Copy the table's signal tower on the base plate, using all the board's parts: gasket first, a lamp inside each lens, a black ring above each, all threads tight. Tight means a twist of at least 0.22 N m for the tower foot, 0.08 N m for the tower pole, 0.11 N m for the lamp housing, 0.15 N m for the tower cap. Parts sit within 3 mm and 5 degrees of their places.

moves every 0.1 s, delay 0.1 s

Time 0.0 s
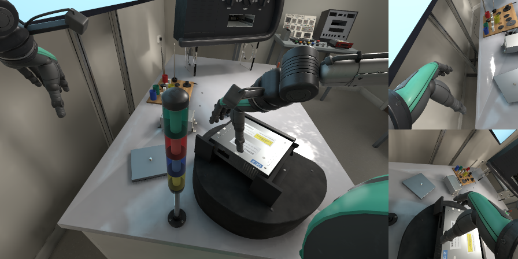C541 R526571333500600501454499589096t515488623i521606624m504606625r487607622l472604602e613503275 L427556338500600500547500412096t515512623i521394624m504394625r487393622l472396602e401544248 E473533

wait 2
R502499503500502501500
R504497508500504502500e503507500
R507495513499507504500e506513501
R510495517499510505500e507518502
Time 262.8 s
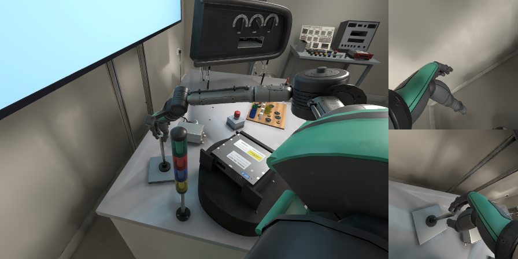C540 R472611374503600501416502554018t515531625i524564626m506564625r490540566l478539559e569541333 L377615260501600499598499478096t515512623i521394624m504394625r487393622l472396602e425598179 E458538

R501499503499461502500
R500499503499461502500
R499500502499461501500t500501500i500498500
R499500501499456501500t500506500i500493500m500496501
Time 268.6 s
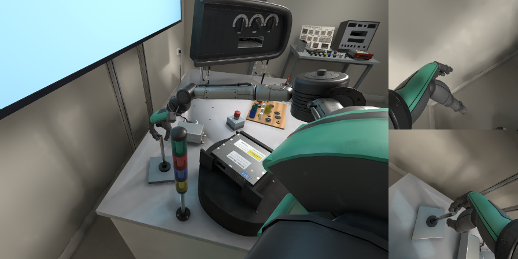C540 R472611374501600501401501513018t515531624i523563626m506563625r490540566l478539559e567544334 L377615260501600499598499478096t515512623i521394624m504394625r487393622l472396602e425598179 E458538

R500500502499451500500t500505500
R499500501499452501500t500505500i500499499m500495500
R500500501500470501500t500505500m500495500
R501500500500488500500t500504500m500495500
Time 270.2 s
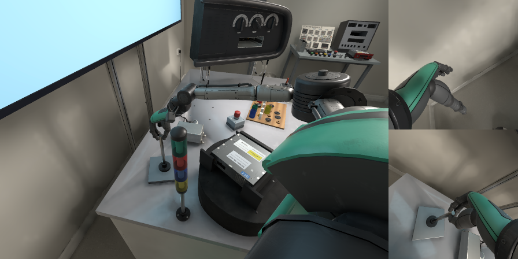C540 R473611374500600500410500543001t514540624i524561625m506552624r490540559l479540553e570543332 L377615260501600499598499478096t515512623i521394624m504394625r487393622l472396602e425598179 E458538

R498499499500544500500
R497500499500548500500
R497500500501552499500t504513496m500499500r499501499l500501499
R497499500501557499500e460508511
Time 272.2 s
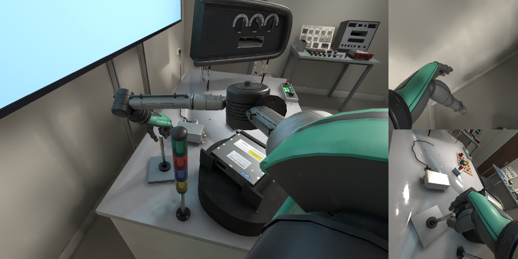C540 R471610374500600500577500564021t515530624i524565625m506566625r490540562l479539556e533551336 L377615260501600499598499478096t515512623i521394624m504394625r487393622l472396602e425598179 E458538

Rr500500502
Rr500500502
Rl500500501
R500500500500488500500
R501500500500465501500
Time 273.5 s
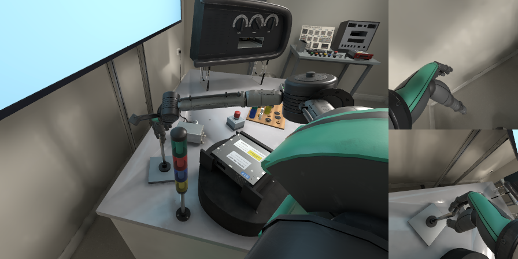C540 R472611374502600500439501579019t515530624i524563625m506564625r490540566l478539559e568543333 L377615260501600499598499478096t515512623i521394624m504394625r487393622l472396602e425598179 E458538

R502498503499458502500
R501499503500461502500
R500499502500461501500
R500499501499461501500
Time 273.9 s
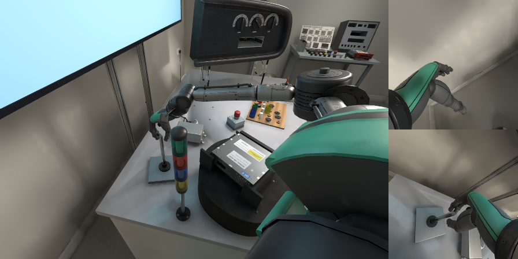C540 R473611374501600500405501532019t515530624i524563625m506564625r490540566l478539559e569542333 L377615260501600499598499478096t515512623i521394624m504394625r487393622l472396602e425598179 E458538

R499499502499460501500t500502500i500498500m500498500
R499500502500455501500t500505500i500495500m500495500
R499500502500449500500
R500499501500461501500t500505500i499500500m500495500
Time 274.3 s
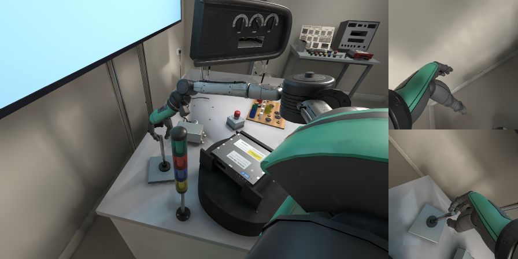C540 R472611375500600500404500473013t515533624i524562626m506560625r490540566l478539559e557547336 L377615260501600499598499478096t515512623i521394624m504394625r487393622l472396602e425598179 E458538

R500499500499481501500t500504500m500495500
R501500500500496500500t500504500m500495500
Rt500504500m500500499
Rt500501499i500498499m500499499
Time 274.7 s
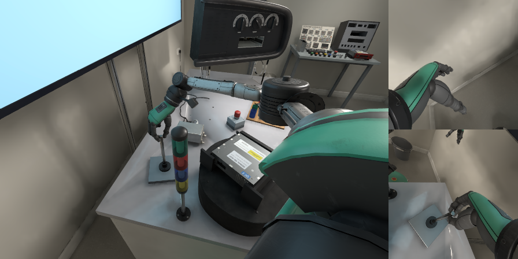C540 R472611375499600500414499449007t515537625i523563626m506556626r490540566l478539559e553548337 L377615260501600499598499478096t515512623i521394624m504394625r487393622l472396602e425598179 E458538

R501500500500502499500t501506498i500495499m500496498r500500499l501500499
R501500500500518499500t501510496i499493498m500492497r500500497l501500497
R501500499500539499500
R502499498501549500500t501511496i499494498r500500497l501500497e541486491
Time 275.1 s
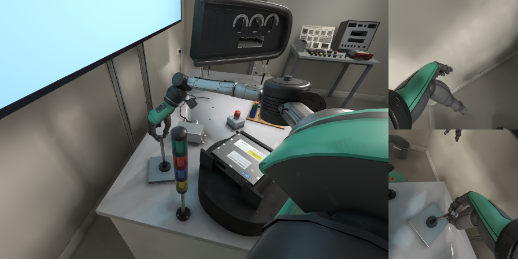C540 R473611375501600500407501464003t515539624i524561625m506554624r490540564l479539557e560547335 L377615260501600499598499478096t515512623i521394624m504394625r487393622l472396602e425598179 E458538

R502499498501546501500t502512496i499492498r500500497
R500499498501541501500l501501498
R499499498500539501500i498491497r500500497l500500498
R499500497500539500500t502512496l500500498
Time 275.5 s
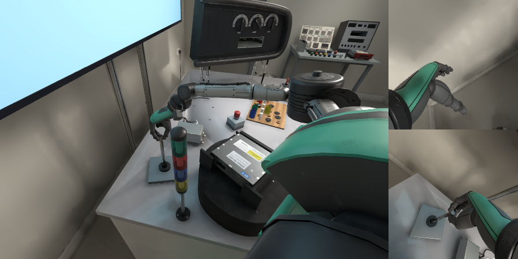C540 R473611374501600500403501525002t515540624i524561626m506553624r490540561l479540555e569543333 L377615260501600499598499478096t515512623i521394624m504394625r487393622l472396602e425598179 E458538

R499499498500539500500r500501497l500500498
R499499498501541500500
R498499498501546500500
R497499499501550499500m500497499r499501498l500501499
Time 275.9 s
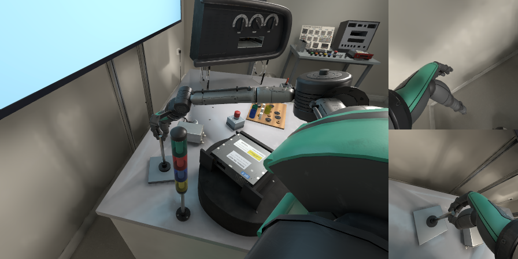C540 R473611374500600499432500573002t515540624i524561625m506552624r490541558l479540552e568543333 L377615260501600499598499478096t515512623i521394624m504394625r487393622l472396602e425598179 E458538

R497500500501555499500
R497499500501559499500
R497499500501561499500t503513495m499498499r500502499l500501499e447510509
R496499501501561499500
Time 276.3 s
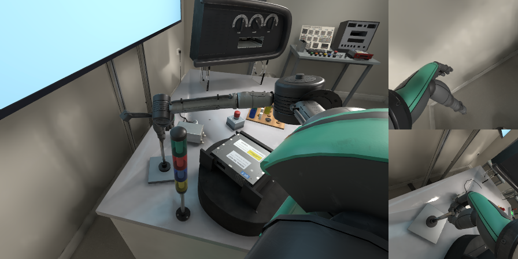C540 R472611373499600499503501600002t514539624i524561625m506552624r490542556l478541551e552548337 L377615260501600499598499478096t515512623i521394624m504394625r487393622l472396602e425598180 E458538

R497499502500561499500
R498499502500556499500t503510497i499495499m500499500
R499499501500535498500t501503499i500499500r500499500
R499499501t501500500i500501500m500501500
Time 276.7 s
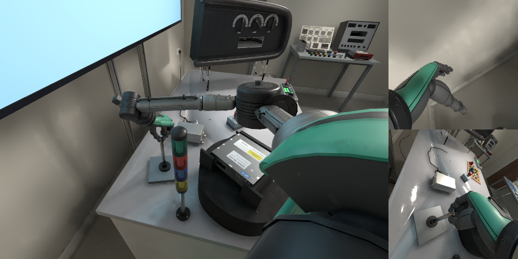C540 R471611373499600500573501568003t513539624i523560625m505552624r490543556l478541551e534552336 L377615260501600499598499478096t515512623i521394624m504394625r487393622l472396602e425598180 E458538

R500499502500502499500t501499500i500502500m500501500
Rt501498500i500503500m500502500
R500500501500500500500t501498500i500503500m500503500
R499500501t501495500i500504500m501509500r500499502l500499501
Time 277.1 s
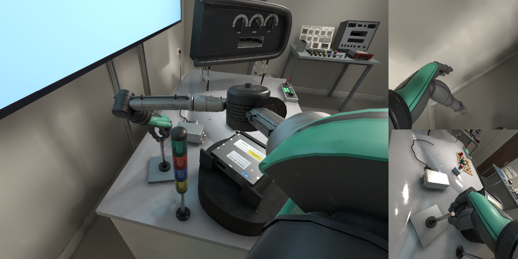C540 R471611374500600500577500564008t513535624i524563625m505554624r490542556l478541551e533552336 L377615260501600499598499478096t515512623i521394624m504394625r487393622l472396602e425598180 E458538

Rt501494500i500502500m501511501r500497503l501498505
Rt501496500i500499500m501510501r500499506l500499504
Rm500503501r500499504l500499503
Ri500498500m500499500r500500503l501500504
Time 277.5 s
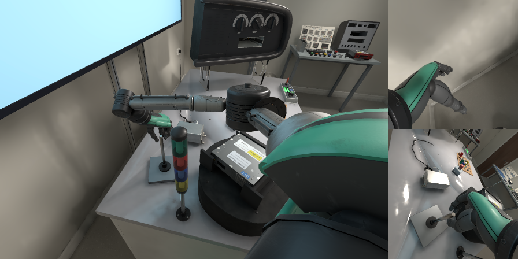C540 R471611374500600500577500564020t515530624i524565625m506565625r490540561l478540555e533552336 L377615260501600499598499478096t515512623i521394624m504394625r487393622l472396602e425598179 E458538

Rr500500502
Rr500500502l501500503
Rr500500502l500500502
Rr500500502
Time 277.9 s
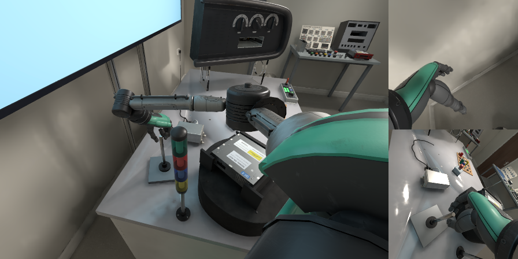C540 R471611374500600500577500564018t515530624i524563625m506564625r490540564l479539559e533552336 L377615260501600499598499478096t515512623i521394624m504394625r487393622l472396602e425598179 E458538

R500500499500495500500r500500502e505496501
R501500500500474500500e522491504
R501499500500453500500
R503499499499442500500
R503499499499439501500
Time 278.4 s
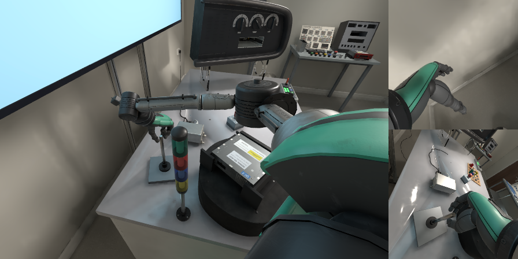C540 R471611374501600500543500590018t515530624i524563625m506564625r490540566l479539559e547549337 L377615260501600499598499478096t515512623i521394624m504394625r487393622l472396602e425598179 E458538

R503500500499439501500e555488493
R502500500500440501500
R501499500500443501500
R501499501500447501500e528488492
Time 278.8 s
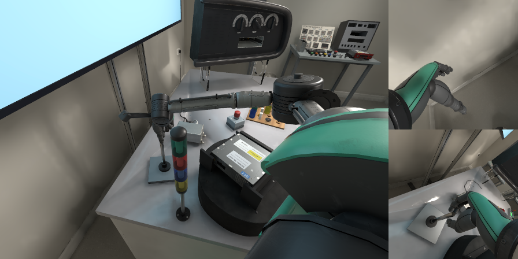C540 R472611374501600500461501592018t515530624i524563625m506564625r490540566l479539559e565545334 L377615260501600499598499478096t515512623i521394624m504394625r487393622l472396602e425598179 E458538

R501499501500452502500
R501499502499457502500
R501499502499460501500
R501498503500461501500
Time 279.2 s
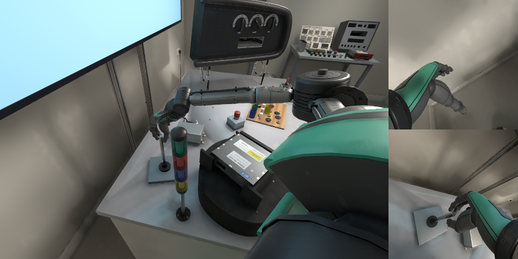C540 R472611374501600500413501550018t515530624i524563625m506564625r490540566l479539559e569542333 L377615260501600499598499478096t515512623i521394624m504394625r487393622l472396602e425598179 E458538

R500499502500461502500
R500500502499461501500
R499499502499457501500t500505500i500495500m500495500
R499500502500450500500
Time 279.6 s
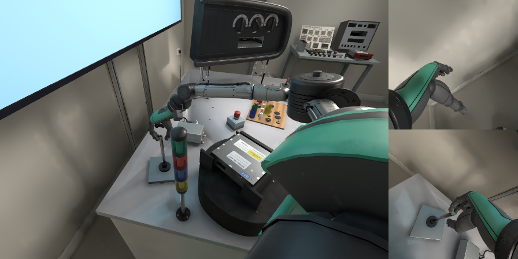C540 R473611375501600500400501497018t515530624i524563626m506563625r490540566l479539559e563545335 L377615260501600499598499478096t515512623i521394624m504394625r487393622l472396602e425598179 E458538

R499500501500454501500t500505500i500499500m500495500
R500499501500473501500t500504500i500501499m500495500
R501499500t500504500m500495500
Rt500504500m500495500
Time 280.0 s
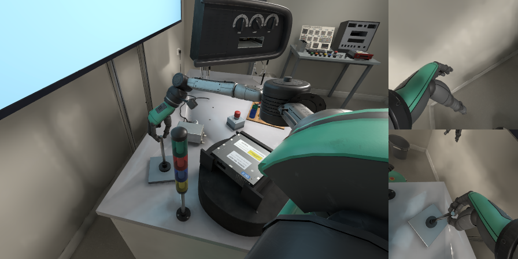C540 R472611375499600500414500449008t515537624i524563626m506557626r490540566l479539559e553549336 L377615260501600499598499478096t515512623i521394624m504394625r487393622l472396602e425598179 E458538

Rt500504500m500500499
Rt500503499i499498500m500497499
R501501500500510499500t501508497i499496499m500495497r500501498l500500498
R501501499500531499500t501511495i499494498m499492496r500500497
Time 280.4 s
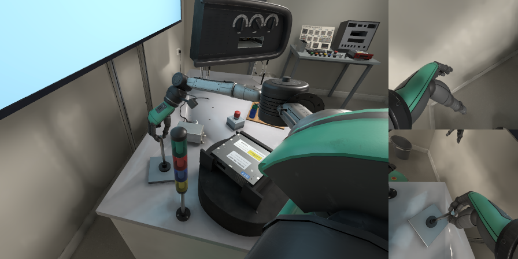C540 R472611375500600500413500450006t515539625i524563625m507556626r490540566l479539559e554548336 L377615260501600499598499478096t515512623i521394624m504394625r487393622l472396602e425598179 E458538

R502500498500547500500t501509496m499495497r500500497l501500497e541488492
R501499498500548501500t502509496i499494498m500497499r500500497
R500499498500542501500t502510496i499493498m500499500r500500497l501501498
R499499498501539500500t503511497r500500497l500500498
